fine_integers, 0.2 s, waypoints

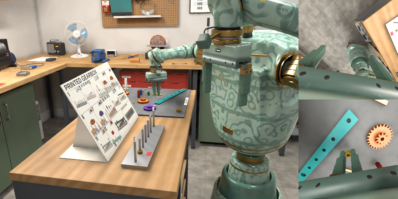R 215 -505 47, 0 0 -100, 99 -13 0, 14. L 486 305 295, 0 0 -100, 0 -100 0, 110. Base. Camera 932 771 490, -44 -84 -31, -88 47 -3
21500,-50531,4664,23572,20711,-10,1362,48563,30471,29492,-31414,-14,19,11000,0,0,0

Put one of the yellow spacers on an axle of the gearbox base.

21585,-50288,6628,23567,20700,-3,0,48570,30473,29494,-31416,-15,11,11000,-5,-3,0
